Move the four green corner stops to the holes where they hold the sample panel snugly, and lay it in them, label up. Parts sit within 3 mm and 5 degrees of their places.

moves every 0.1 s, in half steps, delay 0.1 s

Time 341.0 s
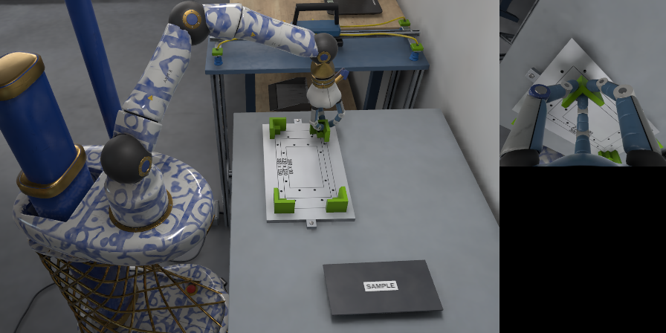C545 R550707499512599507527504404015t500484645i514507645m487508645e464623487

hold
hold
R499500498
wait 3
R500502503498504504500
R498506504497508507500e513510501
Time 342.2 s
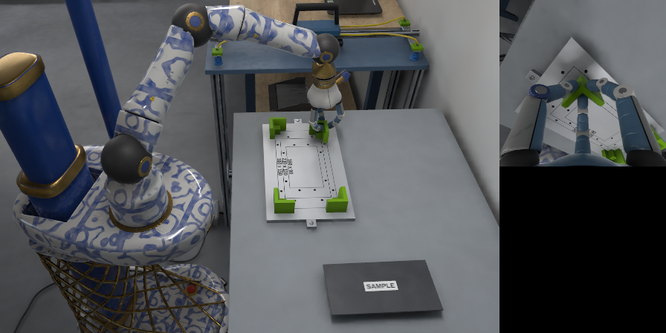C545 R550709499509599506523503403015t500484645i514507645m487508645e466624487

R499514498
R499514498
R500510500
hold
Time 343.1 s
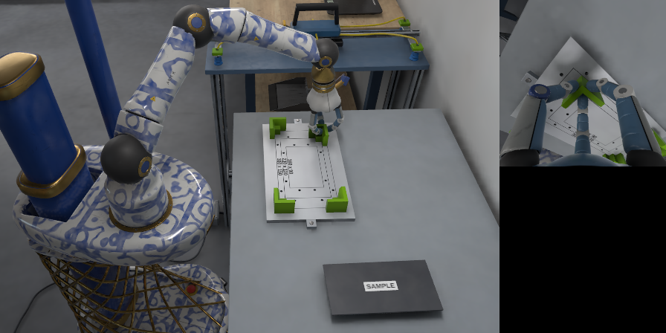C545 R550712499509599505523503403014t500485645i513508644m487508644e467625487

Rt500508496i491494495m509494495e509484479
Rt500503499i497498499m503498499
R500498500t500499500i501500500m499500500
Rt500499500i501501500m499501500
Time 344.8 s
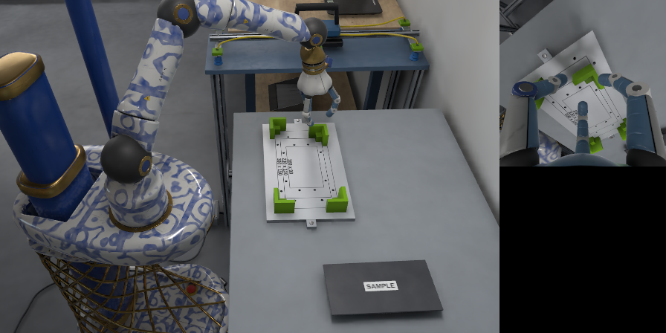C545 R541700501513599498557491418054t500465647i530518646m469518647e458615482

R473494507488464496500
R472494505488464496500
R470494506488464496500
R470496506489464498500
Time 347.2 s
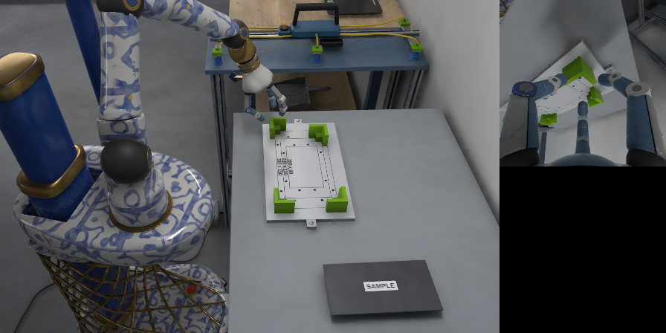C545 R512702507538592490586469540054t500465647i530518646m469518647e433602472

hold
R500500500
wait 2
R498518501499498498500t500503500i498499500m503498500
R498536501t500508500i493496500m508495500
R500546503t500512500i490494500m511494500
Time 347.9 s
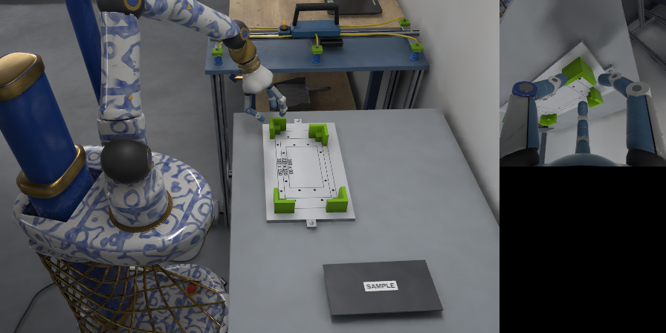C545 R512706508539592490586468541049t500468647i529517647m472516647e433603475

R500544500502500499500t500512500i490494500m511494500
R500534500t500512500i490494500m511494500
R500522500t500510500i490494500m507496500
R499512498t500504499i495497498m506496498
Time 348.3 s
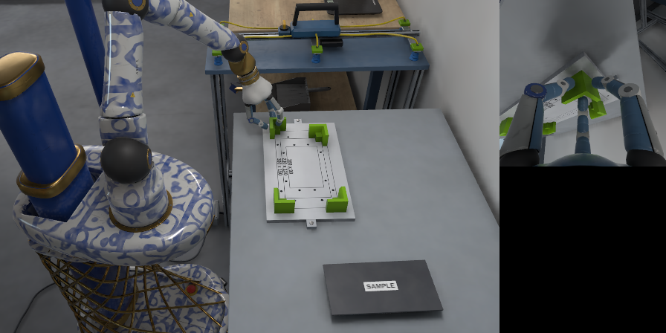C545 R512714508539591490585468541021t500482647i517510647m484510647e434606480

Rt500508496i489494494m511493493
Rt500512493i485491490m518488489
R500500500i485491491m518488489
R500494500m517489491
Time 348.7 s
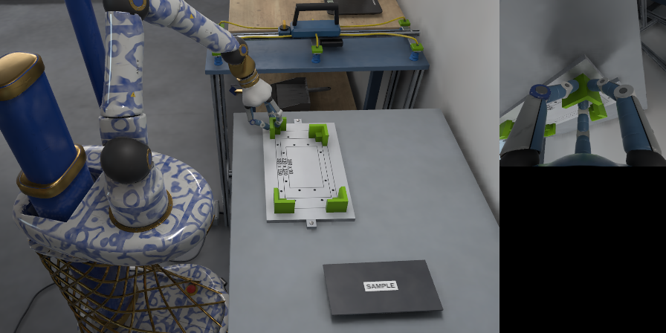C545 R512714508540591490585467541016t500485645i514508645m485509646e433606480

R500488500i486493492
R500478500t500507497i491496496m511493495e505486482
R500472500
R503476493
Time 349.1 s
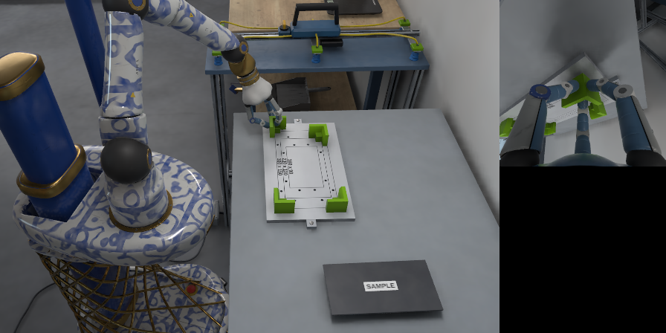C545 R512711508539591490585468541016t500485645i514508645m486509646e434604477

R506482484
R513490469t500508496i490496495m512492493e498496490
R519498457t500509496i488495494m514491492e497498495
R515504465t500511495i486494493m516490491e498500501
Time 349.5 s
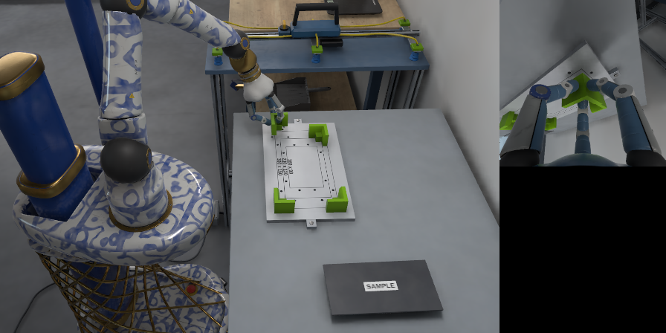C545 R514708503539591490585468541016t500484645i514508645m486508646e433603474

R509506479i485493492m516490490e501502504
R504506492t500511494e501504504
R502506496e501504504
Re501502504
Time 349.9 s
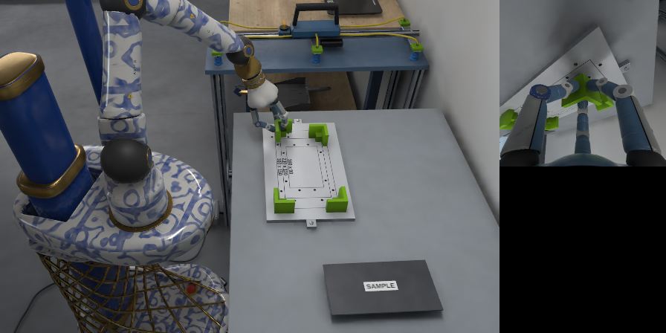C545 R516709499539592490585468541015t500485645i514507645m486508646e434603475

R500502500
hold
hold
hold
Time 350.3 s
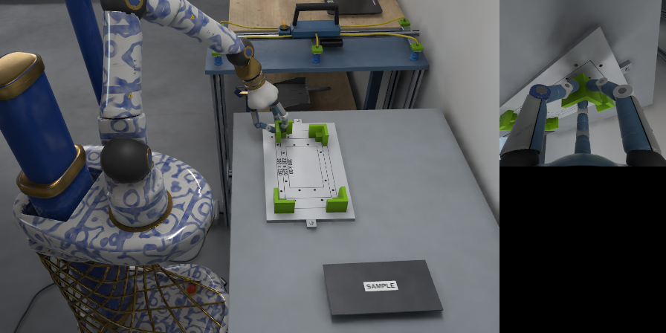C545 R516710499539591490585468541015t500485645i514507645m486508646e434603476

Ri486494493
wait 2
R502504499496502501500
R502508499492504499500
R503508500
R500504500
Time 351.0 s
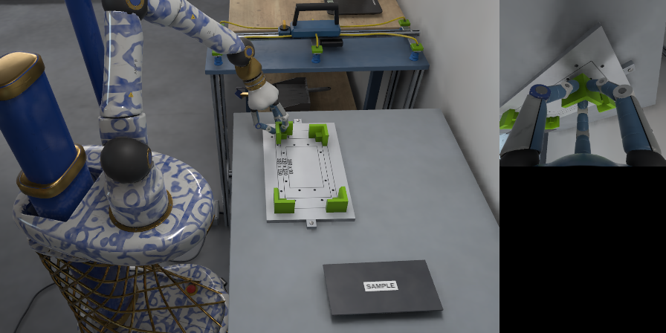C545 R516711499540591486586469540015t500485645i514507645m486508646e433605479

R500506500t500507497i491498496m511493494
R500510500
R500516500t500508497i490497496m512492494
R502522499t500509496i488496495m514491493
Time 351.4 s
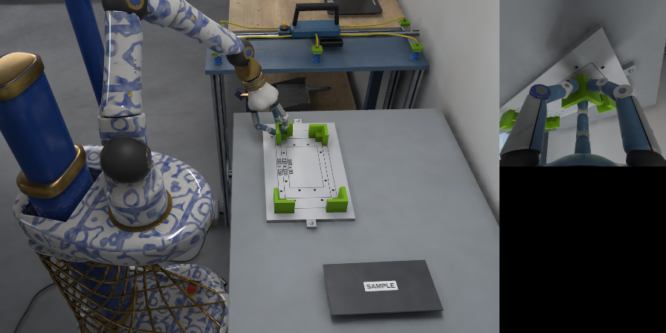C545 R516712499540590486586468541016t500485645i514508645m485509645e433606480

Rt500511495i486492492m516491492
R503520498i485492491m517490491
Rm517490492
hold
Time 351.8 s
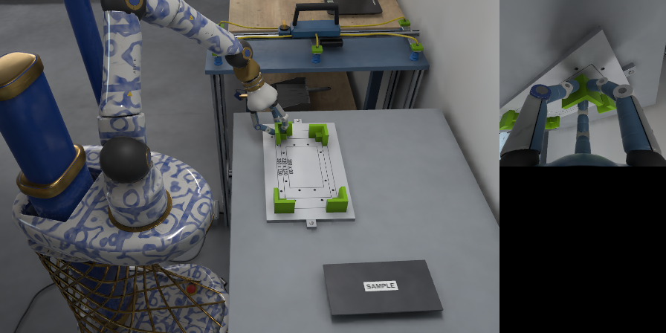C545 R516712499541590486585468541016t500485645i514507645m486509644e433606480

hold
R504510495
R504504495
R504498495
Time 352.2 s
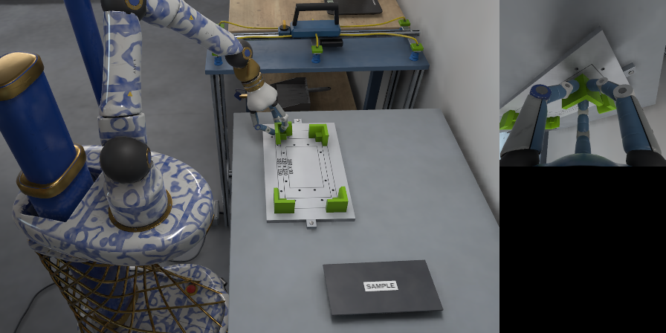C545 R516712499540590486586468541015t500485645i514507645m486509645e433606480

R502494496
R502494496
R502494499t500507497i490496496m511493495
R500494500i490496495
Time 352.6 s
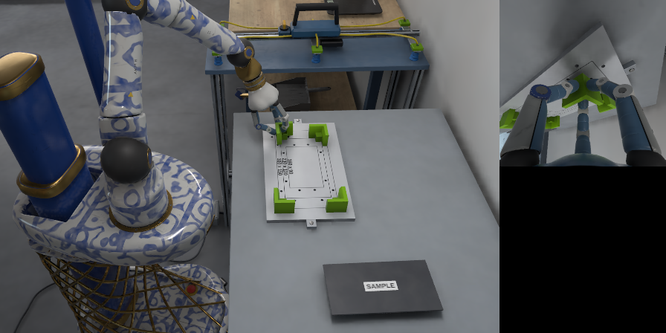C545 R517711499540591486586469540016t500484646i515507645m486509645e433605479

hold
Rt500508496m511493494
hold
R500498500
hold
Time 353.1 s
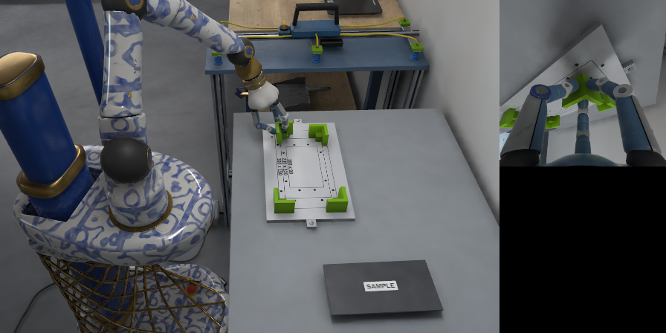C545 R516710499540591486586469540016t500484646i515507645m486509646e433605478

hold
hold
R500502500503504505500
R502504499506508508500
R502504499505506507500e508504504
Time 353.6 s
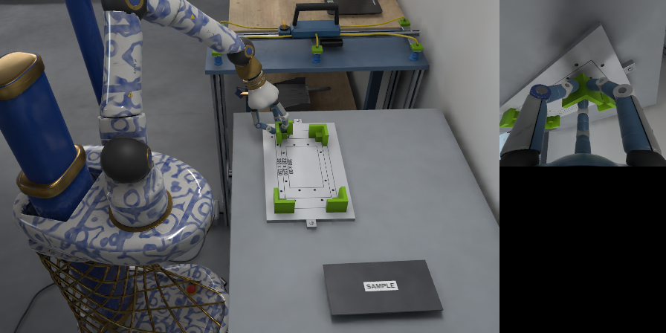C545 R517711499537592487588470537016t500484646i515507645m486509646e435605478

R500502500
R498504501
R500508500
R500514500i491496495m512492493
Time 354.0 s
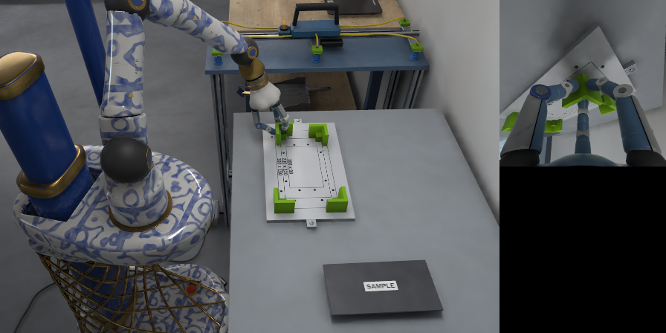C545 R516712499535593488589471536016t500484646i515507645m486508645e435606479

R500518500i490496495m513492493
Rm512492493
R502504499t500507497i491497496
R502504499t500509496i489496495m514491492
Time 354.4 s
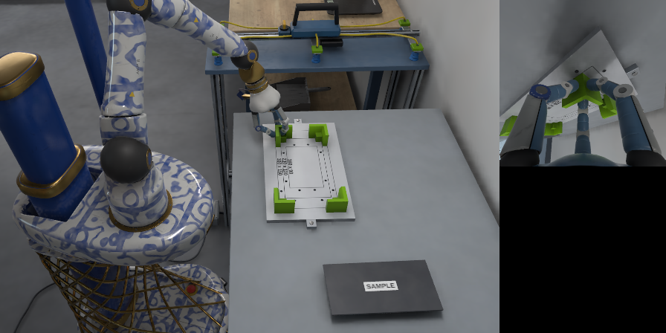C545 R516714499535593488589471536018t500483646i516507646m485509645e435606480

Rt500510495i487495494m515491491
Rt500508496i490496495m512492493
Rt500503499i496498499m504497498
R502502499t500499500i501500500m499500500
Rt500498500i501501500m499501500
Rt500498500i502501500m498501500
R502500499t500497500i502501500m498501500
R502498499t500493500i505504500m494503500
R500490500t500486500i510507500m487507501
R500480500t500485501i513509501m486508501
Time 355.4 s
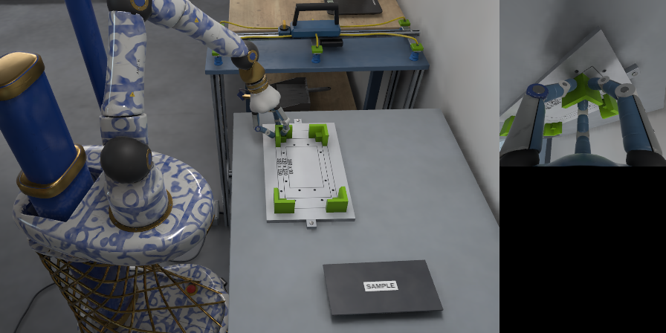C545 R517713499535593488589471536031t500476646i520510645m480512645e435606480

R500460500
R500444493500502500500
R498444462507510500500e494464439
R498454428514518500500
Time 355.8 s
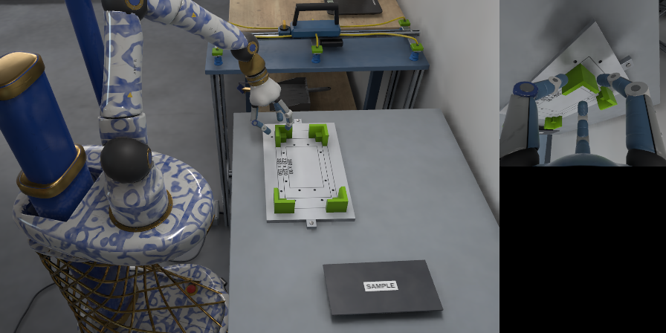C545 R516703496535593489589470533054t500465647i530517646m470518646e433601472

R498468403517524500500
R495478396520528501500
R496486393520528501500e506468383
R496492390520528501500e522474350
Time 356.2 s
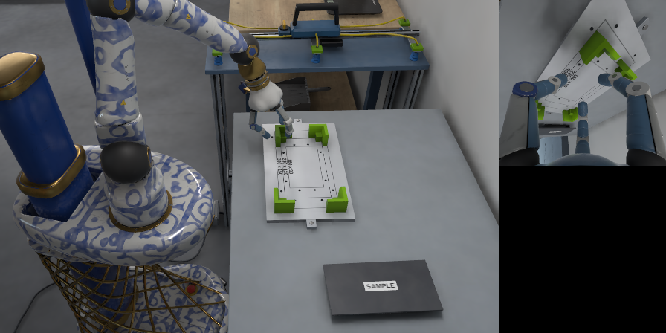C545 R516698478534594495593467514054t500465647i530517646m469518646e433593450

R496500390520530501500e531488325
R496504390519530499500
R496512393519528499500
R496512393519528499500
